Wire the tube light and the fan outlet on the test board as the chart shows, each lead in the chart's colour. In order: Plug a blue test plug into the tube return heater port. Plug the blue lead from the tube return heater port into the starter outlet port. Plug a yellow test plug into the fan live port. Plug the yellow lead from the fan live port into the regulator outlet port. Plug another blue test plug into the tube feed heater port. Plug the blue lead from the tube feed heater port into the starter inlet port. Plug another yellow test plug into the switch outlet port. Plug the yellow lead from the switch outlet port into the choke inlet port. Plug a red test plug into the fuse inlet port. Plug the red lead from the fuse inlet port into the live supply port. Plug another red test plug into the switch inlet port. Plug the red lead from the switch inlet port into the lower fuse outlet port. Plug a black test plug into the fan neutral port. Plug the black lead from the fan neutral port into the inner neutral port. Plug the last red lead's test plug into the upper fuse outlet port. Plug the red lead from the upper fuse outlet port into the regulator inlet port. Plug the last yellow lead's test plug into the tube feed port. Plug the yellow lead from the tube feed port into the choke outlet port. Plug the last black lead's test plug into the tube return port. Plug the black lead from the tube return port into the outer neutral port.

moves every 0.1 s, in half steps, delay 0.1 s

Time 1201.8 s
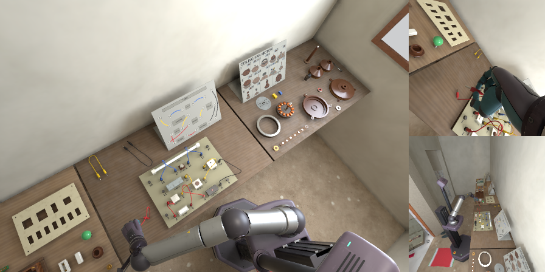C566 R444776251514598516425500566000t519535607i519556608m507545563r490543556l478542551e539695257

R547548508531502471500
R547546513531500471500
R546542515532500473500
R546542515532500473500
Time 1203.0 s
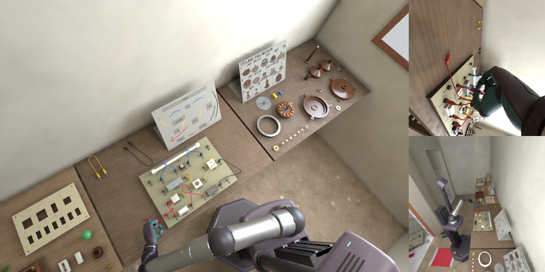C566 R468800263555556562425500566000t518535606i519556608m507545563r490543556l478542551e530718242

R529562562524498481500
R526562550514498487500
R520552533
R516540517
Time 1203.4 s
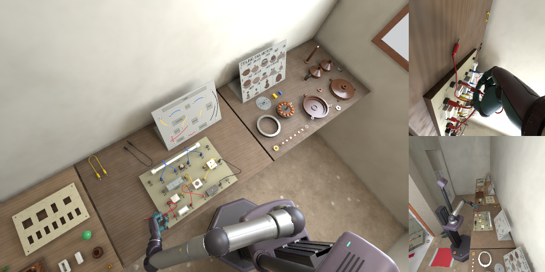C566 R472810272559544568424500565000t518535606i519556608m507545563r490543556l478542551e528726242

R510524509
hold
hold
hold
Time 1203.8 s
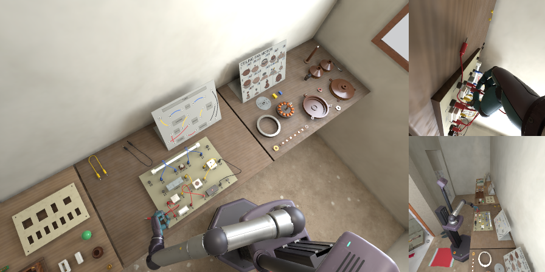C566 R473813273559544568424500565000t518535606i519556608m507545563r490543556l478542551e527728242

hold
hold
hold
hold
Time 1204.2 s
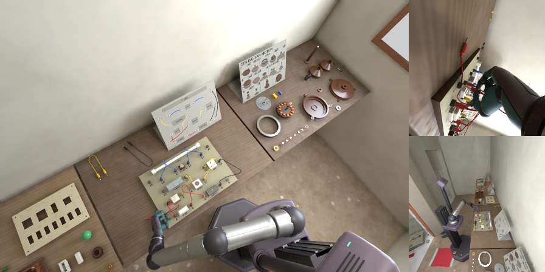C566 R473813273559544568424500565000t518535606i519556608m507545563r490543556l478542551e527728242

hold
hold
hold
hold
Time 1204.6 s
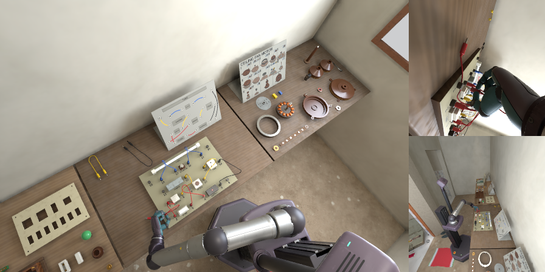C566 R473813273559544568424500565000t518535606i519556608m507545563r490543556l478542551e527728242

hold
R504500500
R504502500
R507502501
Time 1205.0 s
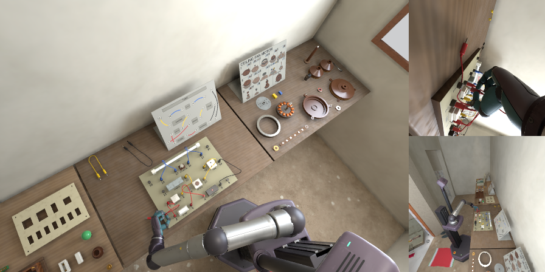C566 R473813273559544568424500565000t518535606i519556608m507545563r490543556l478542551e527728242

R507504501
hold
R503504501
R503504501
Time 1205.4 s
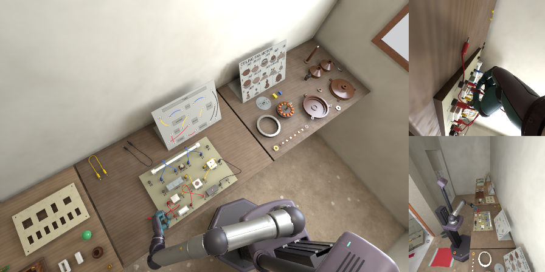C566 R474814273559544568424500565000t518535606i519556608m507545563r490543556l478542551e527728242

R500506500
R503506501
R503506501
R503506501
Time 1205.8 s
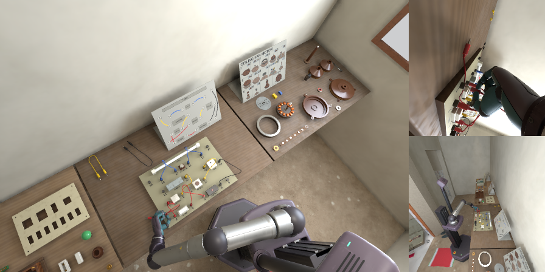C566 R474815273559544568424500565000t518535606i519556608m507545563r490543556l478542551e527729242

R503506501
R503506501
hold
hold
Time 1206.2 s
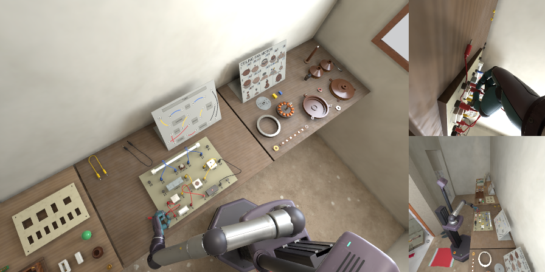C566 R474816274559544568424500565000t518535606i519556608m507545563r490543556l478542551e527730242

Rt502507497i502492495
Rt502508496i502491494
Rt502510495i502490493
Rt501511495i502488493
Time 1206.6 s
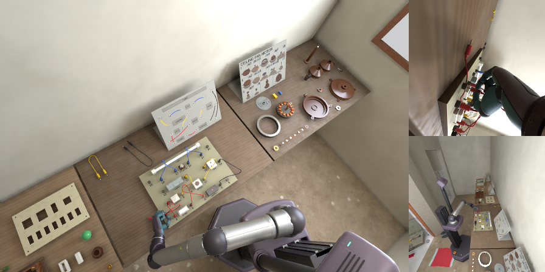C566 R474816274559544568424500565000t518535606i519556607m507545563r490543556l478542551e527730242

Rt502513493i503488492
Rt502515492i503485491
Rt503518490i504483488
Rt503518489
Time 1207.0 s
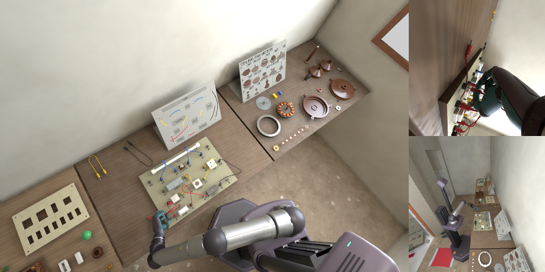C566 R474816274559544568424500565000t518536606i519556608m507545563r490543556l478542551e527730242

R503502501t503519489i504482487
R504504500
R504506500
R504506500
R503508501
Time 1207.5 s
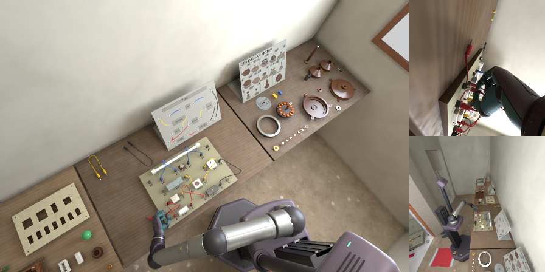C566 R474816274559544568424500565000t518536606i519556608m507545563r490543556l478542551e527730242

R504510498
R504510500
R504508500
R505508502
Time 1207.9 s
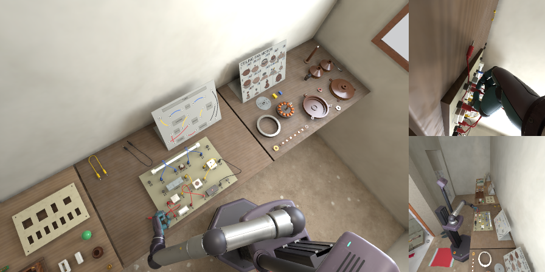C566 R474817273559544568424500565000t518536606i519556608m507545563r490543556l478542551e527731242

R503510503
R503512503
R503512503
R505512502
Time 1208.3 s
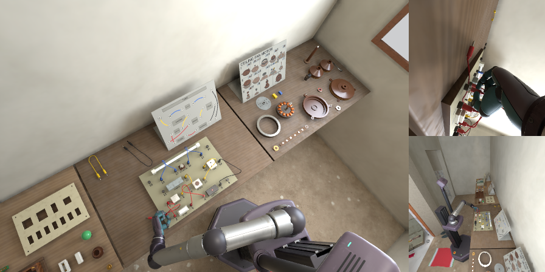C566 R474818273558544568424500565000t517536606i519556608m507545563r490543556l478542551e527731242

R505514502
R505514502
R505516502
R505516502
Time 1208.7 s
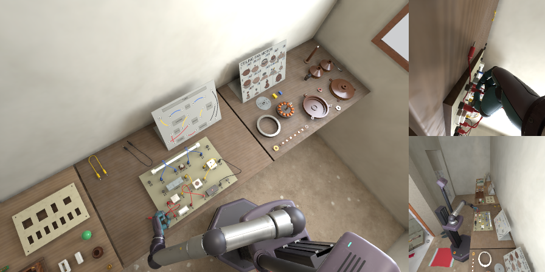C566 R474819273558544568424499565000t517536606i519556607m507545563r490543556l478542551e527732242

hold
R505510502
hold
hold
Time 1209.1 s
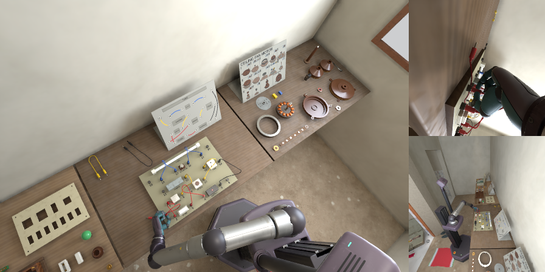C566 R473819273558544568424499565000t517536606i519556607m507545563r490543556l478542551e527733242

R505504502t503511495i502489494
R506498504t500501500i500499500
R506496504t500498500i499502500
R505494502t499496501i498504500
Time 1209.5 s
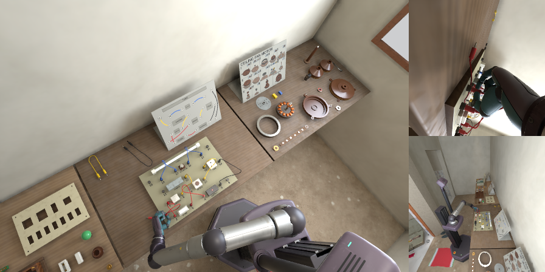C566 R473819273558544568424500565000t517536606i519556608m507545563r490543556l478542551e527732242

R503490501t500493501i499508499m500499502r500499502l500499501
R498486496t500492502i499508500m500499506r500498503l500498503
R491476489t500496500i499505500r500498506l501498506
R485466480t501500499m500500506r500499504l500499504
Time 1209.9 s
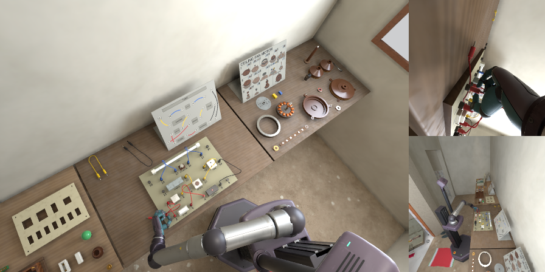C566 R473818273559544568424500565011t517528608i518565607m507544567r490542558l478540553e527731242

R480448474i500499500m500500506
R478436468r500500502l500500502
R476428469
R480432474r500500502e504488494
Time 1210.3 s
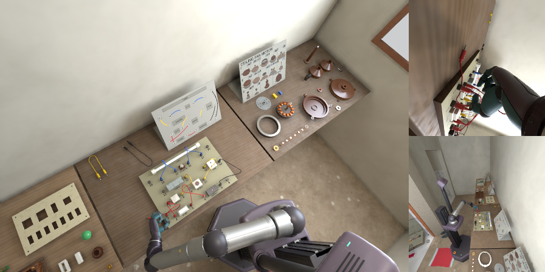C566 R470809269559544568424500565010t518529606i518565608m507544573r490541562l478540557e528728240

R487452484m500500501r500500502l500500502
R494474492r500500502
hold
Rr500499502l501499501
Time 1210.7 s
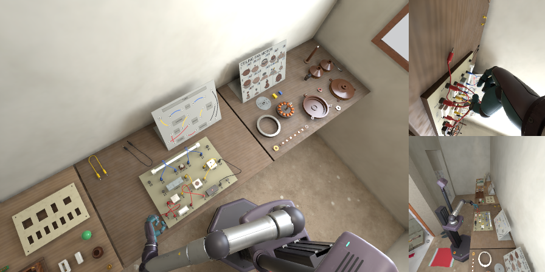C566 R467802266559544568424500565010t518529606i518564607m507544574r490541565l478540559e529727240

Rr500499501
hold
hold
hold
R503500503
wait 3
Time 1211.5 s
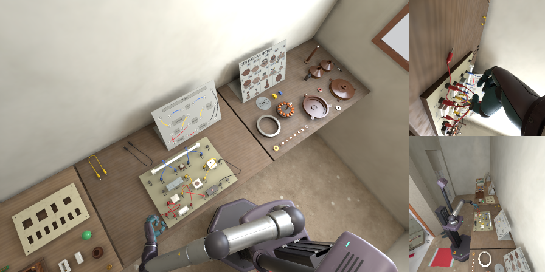C566 R467802266559544568424500565010t518529606i518564607m507544574r490540566l479539560e529727240

R493494499495504504500t500501500
R483490496491508508500
R471486493483514516500
R464486492479518522500
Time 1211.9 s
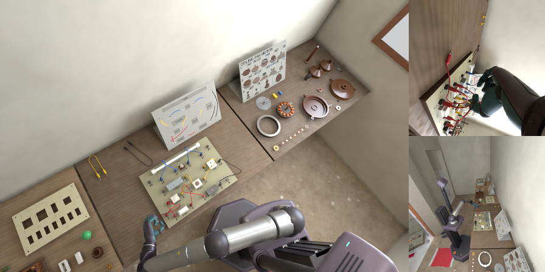C566 R465801265559549564427500568009t518530606i518564607m507544574r490540566l479539560e528728241

R461486491476522525500
R463488490475524528500
R471490493475524528500
R476492495476526530500
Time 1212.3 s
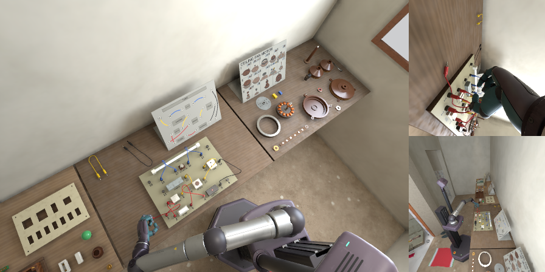C566 R458800263558566548436500577009t518530606i518564607m507544574r490540566l479539560e527731243

R482494499478526529500
R486498502480526530500
R489502505482528529500
R491506508483528531500
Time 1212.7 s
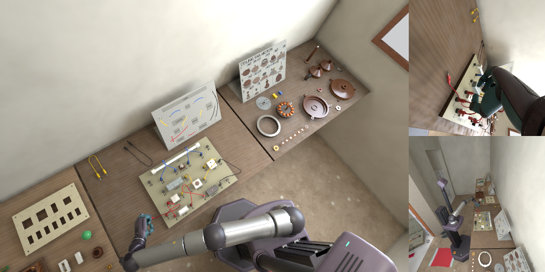C566 R455800262551580531449500586009t518530606i518564607m507544574r490540566l479539560e526730247

R491514510485530530500
R493518514485530530500
R491522515487530530500
R493524518487530532500
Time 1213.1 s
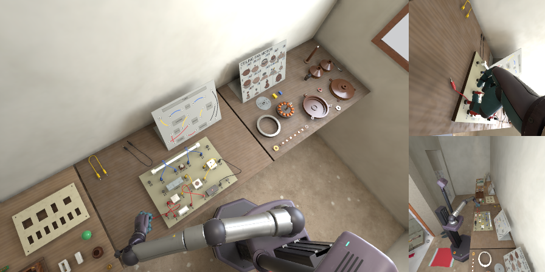C566 R452804264541590516464500593009t518530606i518564607m507544574r490540566l479539560e526727251

R496528517490530533500
R500530515492530532500
R504530514493530534500e500478526
R505530511493528534500
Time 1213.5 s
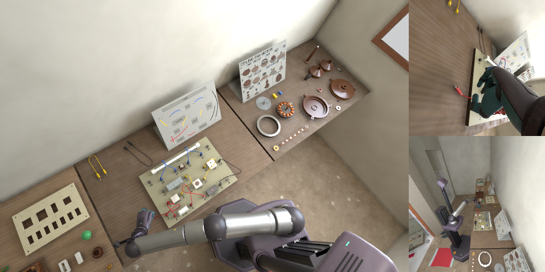C566 R451809266525597505481500598009t518530606i518564607m507544574r490540566l479539560e526724255

R508538509495528535500
R512544508497526534500
R515548509498526531500
R517546508499522529500
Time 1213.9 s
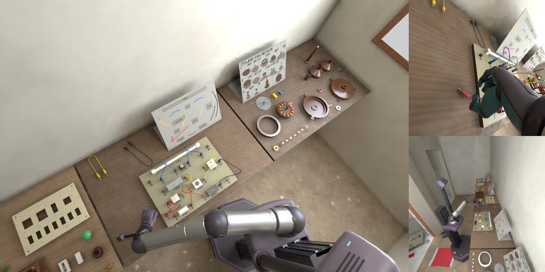C566 R452816267506600501497500600009t518530606i518564607m507544574r490540566l479539560e527720258

R516538506499516522500
R512526503501512517500
R508514503
R504506500
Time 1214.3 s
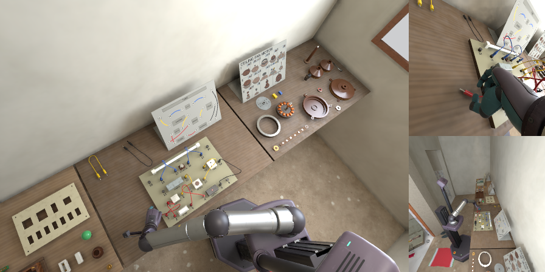C566 R453822268495600500505500600009t518530606i518564607m507544574r490540566l479539560e527719257

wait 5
R502498499
hold
hold
R502502499
R501506497
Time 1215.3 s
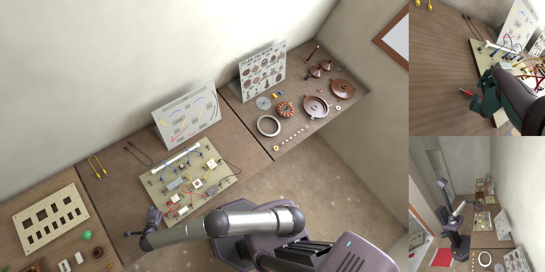C566 R453822268495600501505500600009t518530606i518564607m507544574r490540566l479539560e527719257

R499514498
R499520498
R500526500
R502528499
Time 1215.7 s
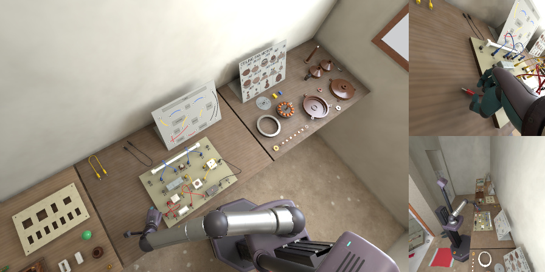C566 R453825268495600501505500600009t518530606i518564607m507544574r490540566l479539560e526722257

R502524499
R502522499
R502516499
R502510499
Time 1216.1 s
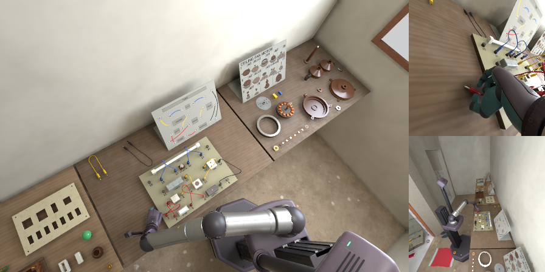C566 R452829268495600501505500600009t518530606i518564607m507544574r490540566l479539560e526725256

hold
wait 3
R504500498
R504502498
hold
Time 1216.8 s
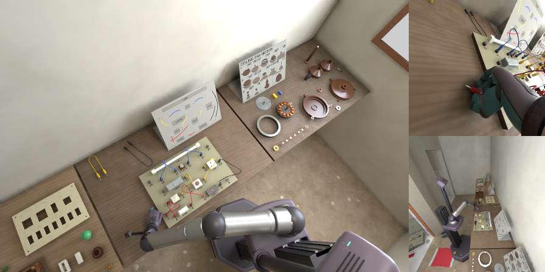C566 R452830268495600501505500600009t518530606i518564607m507544574r490540566l479539560e526726256

R503502501
R503502501
R503502501
hold
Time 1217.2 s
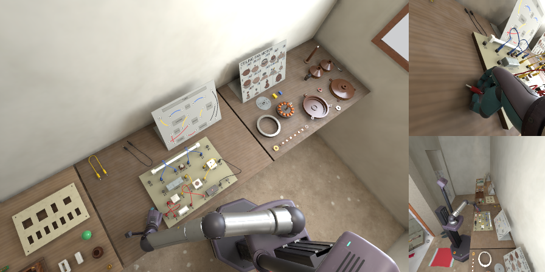C566 R453831268495600501505500600009t518530606i518564607m507544574r490540566l479539560e526726256

R502500499
hold
hold
Rt500504500i501495500
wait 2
Rt500502500i500496500
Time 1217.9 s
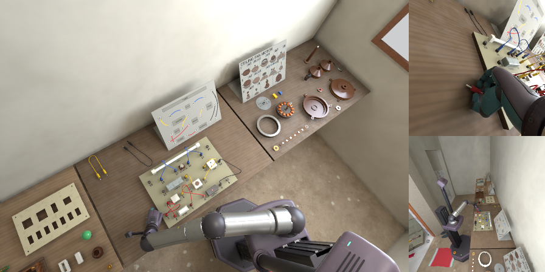C566 R452831268495600501505500600004t518533606i518560607m507544574r490540566l479539560e526726256

R503502501t500502500i500496500
Rt500498500
R502500499t500499499i500500499l500500499
Rt500502499i500498499m500500497r500500497l500500497
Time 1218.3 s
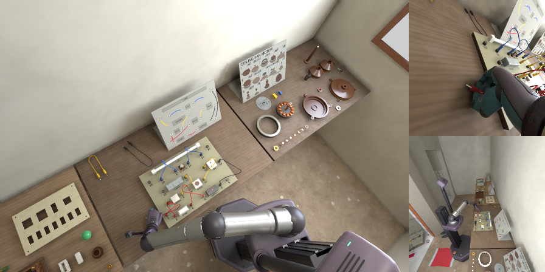C566 R452831268495600501505500600002t518533606i518558607m507544574r490540566l479539560e525726256

Ri500499499l501500497
R502500499t500503499i500498500m500500497r500500497
Rt500503499i500497500m500500497r500500497l501501497
Rm500500497
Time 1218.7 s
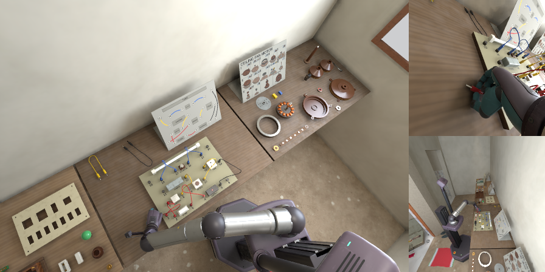C566 R452831268495600501505500600001t517534606i519558607m507544571r490540563l479539557e525726256

Rm500500497r500500497
Rt501504499i501497499m500500497r500500497l500500498
Rm500500497r500501498
Rm500500497r500501498l500501498
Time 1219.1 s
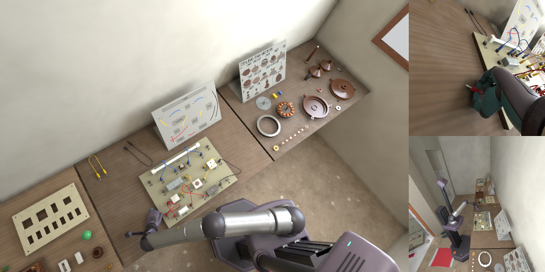C566 R452831268495600501505500600001t518535606i519557607m507544567r490540559l479540554e525726256

hold
hold
R502496499i500496499m500501499r499501499l500501499
R502492499
R502486499
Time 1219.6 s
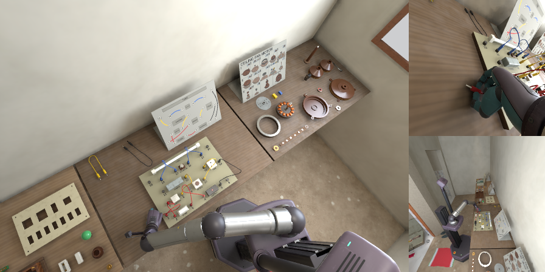C566 R452831268495600501505500600001t518535606i519557607m507544565r490541558l479541552e526726256

R503482501
R503476501
R503476501
R502480499
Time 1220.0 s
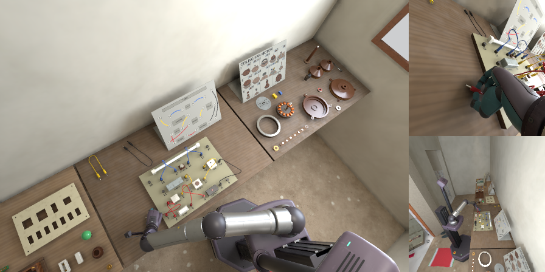C566 R452828268495600501505500600001t518535606i518557608m507545564r490542557l479541552e526724256

hold
hold
hold
R497486497498494501500t500504498i501495498r500501500
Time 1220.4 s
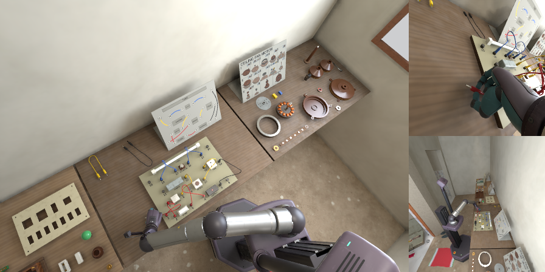C566 R452827268495600501505500600001t518535606i518557608m507545564r490542557l479541552e526723256

R491472495498490501500t501508496i502493496
R483452490499482503500t501509496i502491495r500501499
R476438484501476502500t501510496m500500499
R469432478501470502500i501491495l500500499
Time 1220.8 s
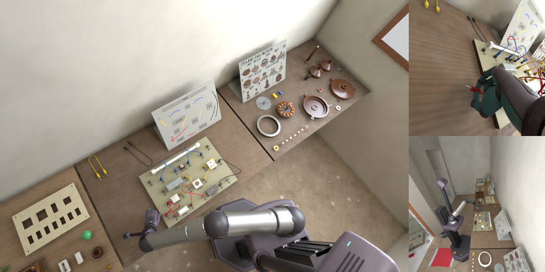C566 R450821267494600500497500600000t518535606i519556608m507545564r490543557l479541552e527718256

R464430472500466500500
R459436470500464500500
R455442467500464500500
R449454461500464500500
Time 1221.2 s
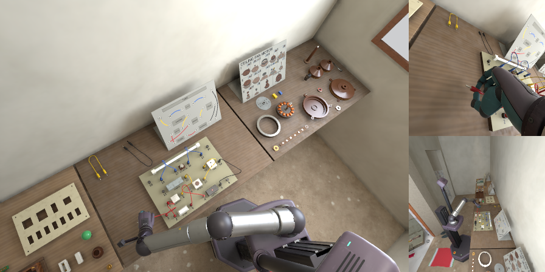C566 R443810262495600499477500597000t517535606i519556608m507545563r490543556l478541551e529714256

R446462456500464500500
R443470453501466502500
R444474450501468502500
R443476448499468503500
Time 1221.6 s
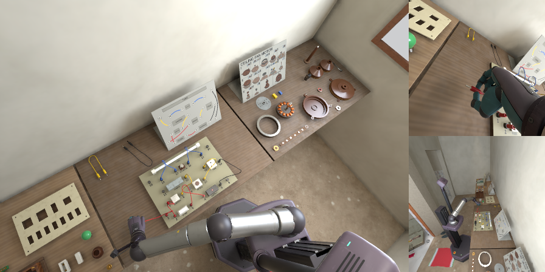C566 R433805254495600498458500591000t517535606i519556608m507545563r490543556l478541551e528717254

R446480449498468501500
R453488457498466501500
R466502467501466502500
R488526483501470502500
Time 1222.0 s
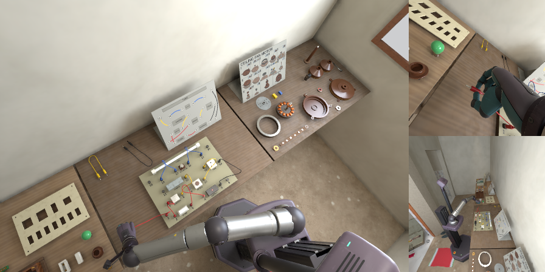C566 R425803247496600496442501581000t517535606i519556608m507545563r490543556l478541551e527723252

R508548499501478502500e496504517
R524566509500484500500
R529574512498490501500
R533576512498494501500
